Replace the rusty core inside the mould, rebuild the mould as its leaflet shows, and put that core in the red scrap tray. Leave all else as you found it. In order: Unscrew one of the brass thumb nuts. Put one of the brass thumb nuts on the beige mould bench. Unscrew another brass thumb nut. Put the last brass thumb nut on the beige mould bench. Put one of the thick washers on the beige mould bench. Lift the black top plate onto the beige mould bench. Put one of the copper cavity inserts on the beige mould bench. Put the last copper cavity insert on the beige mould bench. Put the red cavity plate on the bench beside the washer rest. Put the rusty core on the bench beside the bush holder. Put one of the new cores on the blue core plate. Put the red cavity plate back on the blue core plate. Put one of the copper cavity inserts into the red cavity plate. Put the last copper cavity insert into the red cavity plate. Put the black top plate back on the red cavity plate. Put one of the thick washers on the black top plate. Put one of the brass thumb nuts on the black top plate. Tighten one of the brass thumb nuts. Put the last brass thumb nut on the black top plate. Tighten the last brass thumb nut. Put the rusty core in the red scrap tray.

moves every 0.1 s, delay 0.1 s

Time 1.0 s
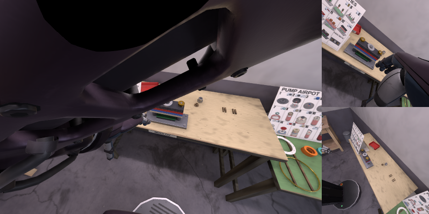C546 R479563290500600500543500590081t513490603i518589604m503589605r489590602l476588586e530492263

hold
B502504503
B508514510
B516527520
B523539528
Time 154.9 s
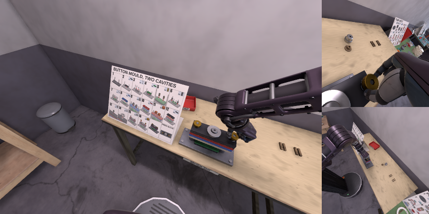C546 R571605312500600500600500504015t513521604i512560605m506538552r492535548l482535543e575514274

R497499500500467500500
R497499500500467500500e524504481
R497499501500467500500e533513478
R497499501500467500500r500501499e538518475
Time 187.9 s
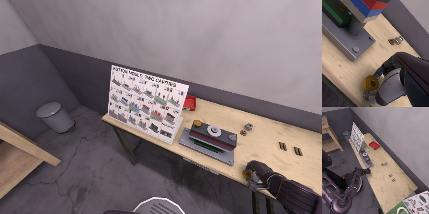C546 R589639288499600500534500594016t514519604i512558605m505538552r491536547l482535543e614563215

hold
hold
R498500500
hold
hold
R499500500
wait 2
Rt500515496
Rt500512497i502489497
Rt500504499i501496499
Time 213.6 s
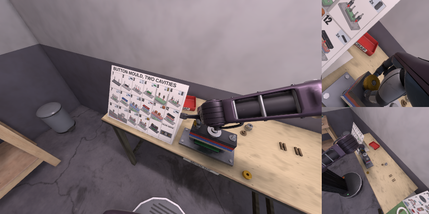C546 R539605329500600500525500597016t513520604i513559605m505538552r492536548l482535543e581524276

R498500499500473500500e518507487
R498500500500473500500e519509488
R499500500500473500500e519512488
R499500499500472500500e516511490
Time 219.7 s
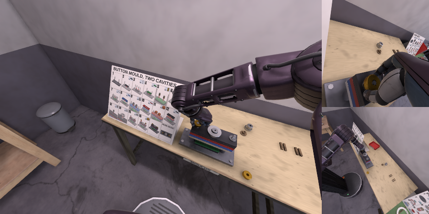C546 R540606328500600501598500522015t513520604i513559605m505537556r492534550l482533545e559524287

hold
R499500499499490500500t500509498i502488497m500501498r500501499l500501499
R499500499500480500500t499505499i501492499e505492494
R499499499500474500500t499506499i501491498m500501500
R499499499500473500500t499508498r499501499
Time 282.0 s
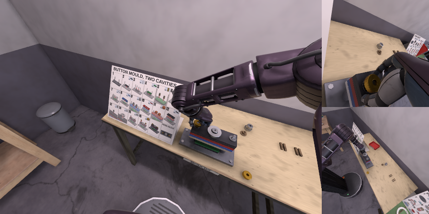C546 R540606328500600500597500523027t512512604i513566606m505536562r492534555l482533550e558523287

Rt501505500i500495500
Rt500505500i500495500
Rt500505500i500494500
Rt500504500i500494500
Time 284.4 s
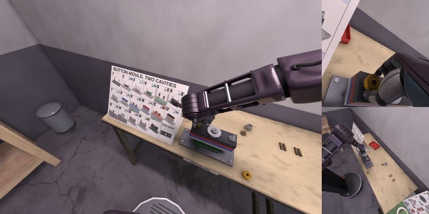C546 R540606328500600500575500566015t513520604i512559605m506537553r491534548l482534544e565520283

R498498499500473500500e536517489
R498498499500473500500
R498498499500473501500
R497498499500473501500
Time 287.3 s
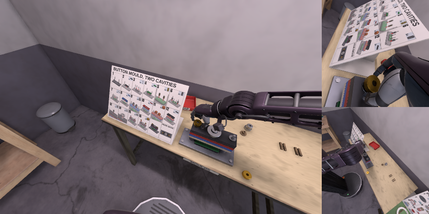C546 R538605329499600500439500579025t512514604i512566606m506538554r492534549l482535544e593530267

R499499499500503500500m500500505l500500503
R499500499500514499500m500500504e498497501
R498500499499526499500r500501502l501499503
R498499501500532500500
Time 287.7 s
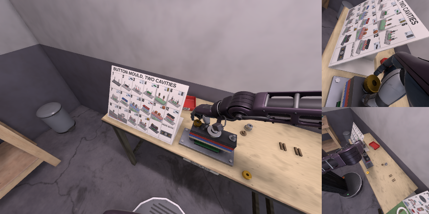C546 R538605329500600500444500583027t512512604i512567606m506537561r492533554l482534548e593529267

R498499501501534500500r500500501l500500501
R499499501501534500500l500500501
R499500500500534500500l500500501
R498500500500534500500l500499500
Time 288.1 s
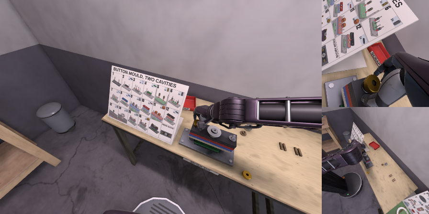C546 R539605329500600500484500599027t512512604i512567606m506536562r492534556l482533550e592532269

R498501499500534500500e482499517
R498500499500534500500l500500499e477493519
R499500499500533499500e469482519
R499499500500534499500e462477518
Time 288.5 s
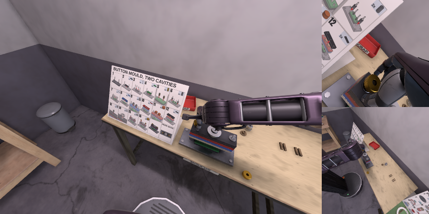C546 R539605329499600500528500596027t512512604i512567606m506536562r492534556l482532550e586532275

R499500500500534499500e462480516
R498500500500534500500e463484514
R499500500500533500500e461484513
R499500499500533499500e457481511
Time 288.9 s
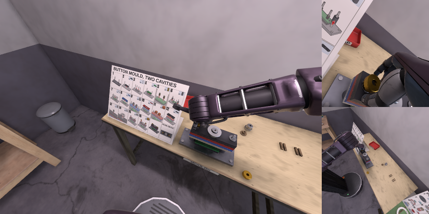C546 R540605328499600500567500574027t512512604i512567606m506536562r492534556l482533550e573525282

R499500500500533499500
R498500500500533500500
R499501499500530500500
R500500499500519500500
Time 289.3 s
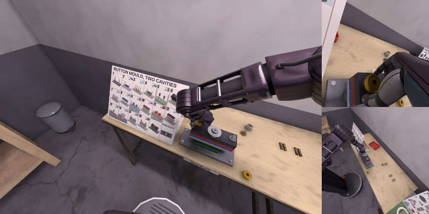C546 R540605328500600501592500538027t512512604i512567606m506536562r492534556l482533550e561522286

hold
hold
Rt500505500i500494499
hold
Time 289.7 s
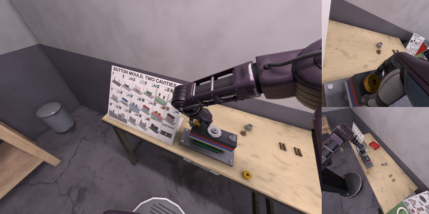C546 R540606328500600501598500522027t512512604i512567606m506536562r492534556l482533550e558523287

Rt500505500i500494500
Rt500504500i500496500
Rt500504500i500496500
Rt500504500i501500500
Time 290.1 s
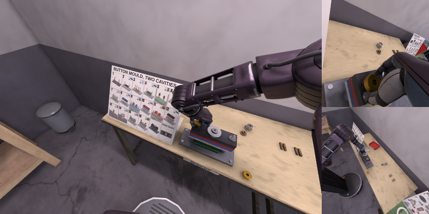C546 R540606328500600501597500523019t512518604i512561605m506536562r492534556l482533550e558523287

Rt500499500i500499500
Rt501505499i501493499m500500499r500500499
Rt501511497i501487497m500500497r500500497l501500498
Rt501515496i502485496
Rm500500497r500500497l501500498
Ri502485496m500500497l500500498
Rr500500498
Rm500500497r500500498l500500498
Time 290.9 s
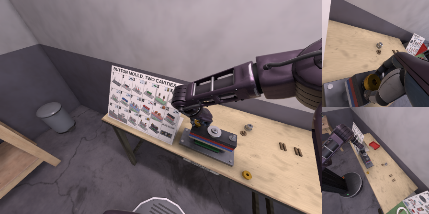C546 R540606328500600501597500523015t513520604i512559605m506536558r492534552l483533547e558523287

hold
Rm500500497r500500498l501501498
R499499499499493500500
R499499500500483500500
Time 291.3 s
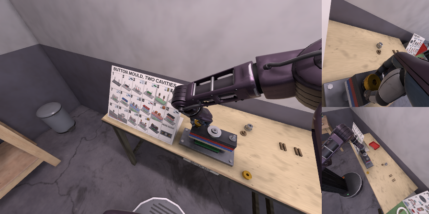C546 R540606328500600500597500523015t512520604i512559605m506536554r492533549l483533544e558523287

R499499500500476500500m500501499r500501499l500501499e509491492
R499499500500473500500
R498499500500472500500
R498499500500472500500r499501499l499501499
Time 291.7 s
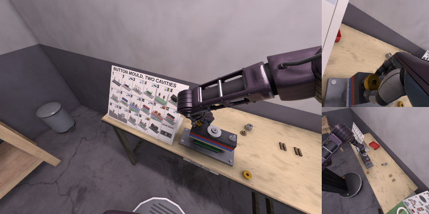C546 R540605328500600500586500552015t513520604i512559605m506537553r492534548l482534543e561521285

R498499499500472500500
R498498499500472500500e526503490
R498498499500473500500e534513489
R498498500500473501500r500501499e536517488
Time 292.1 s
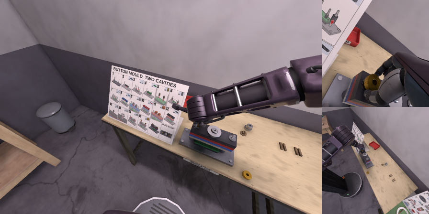C546 R539605328500600500561500579015t513521604i512559605m506537553r491535548l481535543e568520281

R499498499500473500500
R498498499501473500500
R498498499501473500500
R498498499500472501500
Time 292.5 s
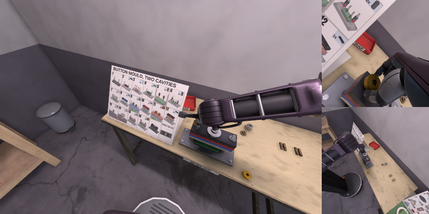C546 R539605329500600500530500596015t513520604i512559605m506537553r491536547l481535543e580524277

R498498499500472500500
R498498499500473500500
R498498499500473500500e516505488
R498498499500473500500e516507488
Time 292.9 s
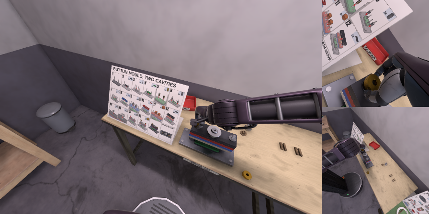C546 R539605329500600500493500600015t512520604i512559605m506537553r491536547l481535543e586525272

R498498499500472500500e515509490
R498498499500472500500e512508491
R499498499500472500500e511509493
R499498499500473500500e509509495
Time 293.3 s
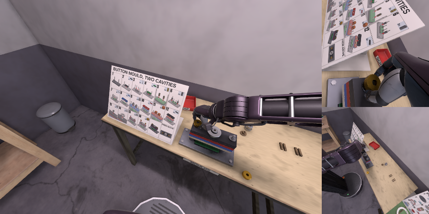C546 R538605329500600500458500591015t512521604i512559605m506537553r491536547l481535543e591528268

R498497499500480500500
R499499499500490500500
hold
hold
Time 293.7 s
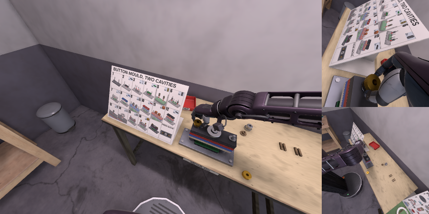C546 R538605329500600500439500579015t512521604i512559605m506537553r491536547l481535543e594531267

hold
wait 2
R498499499
R498497499
R498495499
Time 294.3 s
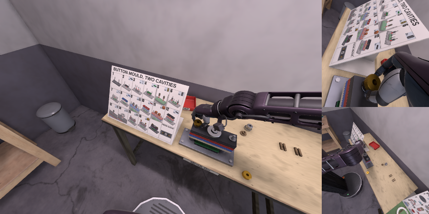C546 R538605329500600500439500579015t512521604i512559605m506537553r491536547l481535543e594531267

R498493499
R498493499
R498493499
R498493499
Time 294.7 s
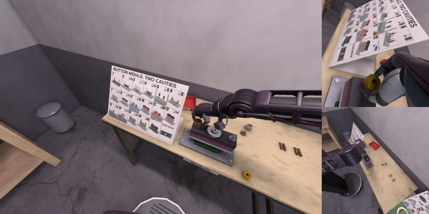C546 R538603329500600500439500579015t512521604i512559605m506537553r491536547l481535543e594530266

R499493500
R499494500
hold
hold
